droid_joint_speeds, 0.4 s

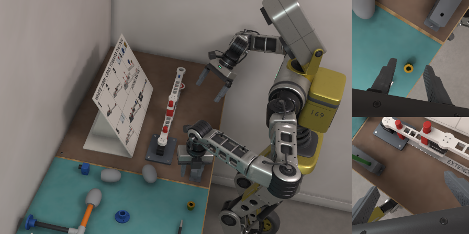R joints 64 22 -62 129 -120 91 -143, 347 38 1026, 29 48 -83, 84 -55 -3, 108. L joints 79 108 -78 126 96 -86 -43, 265 426 985, 4 -6 -100, -88 -48 0, 45. Torso joints 427. Base. Camera 28 1473 2219, 21 -70 -68, -92 -38 10

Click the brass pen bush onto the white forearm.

[0.00, 0.00, 0.00, 0.00, 0.00, 0.00, 0.00, 0.02, -0.12, 0.17, -0.28, -0.08, -0.08, 0.36, -0.39, 0.59, 0.000, 0.000, 0.000, 0.000]
